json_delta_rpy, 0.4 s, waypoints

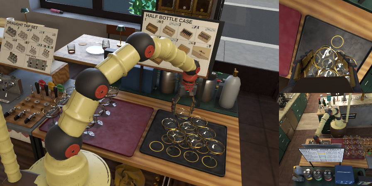R 603 -413 139, 0 0 -100, 29 -96 0, 89. Camera -522 -349 944, 83 14 -54, 21 -98 7

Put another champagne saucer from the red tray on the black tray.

{"arm": {"position": {"x": 0.0, "y": 0.2, "z": -1.3}, "rotation": {"roll": 0.0, "pitch": 0.0, "yaw": 0.1}, "grip": 0.63}}
